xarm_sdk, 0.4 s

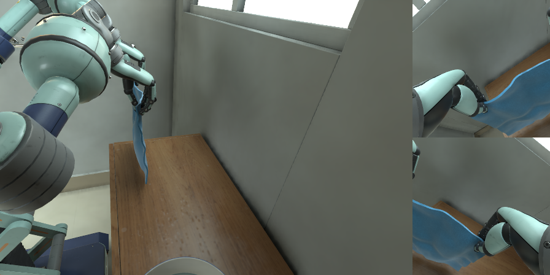R 529 -71 288, 1 4 -100, 100 -3 1, 0, tips 16 38 125, 21 53 126, 6 52 126, -13 47 122. L 534 130 293, 1 2 -100, -100 -1 -1, 0, tips 15 -41 125, 21 -52 126, 3 -48 126, -12 -47 122. Camera 473 -627 548, 37 76 -53, 92 -37 11
right.set_servo_cartesian([528.8, -71.2, 288.4, 179.5, -2.3, 88.4])
right.set_gripper_position(0)
right.move_thumb(16.0, 38.1, 125.1)
right.move_index(21.1, 52.8, 126.3)
right.move_middle(6.3, 52.1, 126.2)
right.move_ring(-12.7, 46.8, 121.9)
left.set_servo_cartesian([534.5, 129.6, 292.9, -179.7, 1.0, -89.3])
left.set_gripper_position(0)
left.move_thumb(15.4, -41.3, 124.8)
left.move_index(21.1, -51.5, 126.0)
left.move_middle(3.3, -48.4, 126.2)
left.move_ring(-12.4, -47.2, 121.9)

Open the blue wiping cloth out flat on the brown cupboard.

right.set_servo_cartesian([528.3, -72.9, 293.5, 180.1, -0.1, 89.9])
right.move_thumb(20.4, 79.6, 101.6)
right.move_index(18.7, 27.5, 113.5)
right.move_middle(4.9, 38.2, 118.3)
left.set_servo_cartesian([533.8, 131.3, 291.9, -179.7, 0.4, -91.2])
left.move_thumb(21.0, -80.9, 101.8)
left.move_index(19.0, -28.0, 113.8)
left.move_middle(5.4, -34.5, 118.6)
left.move_ring(-12.4, -47.1, 121.9)
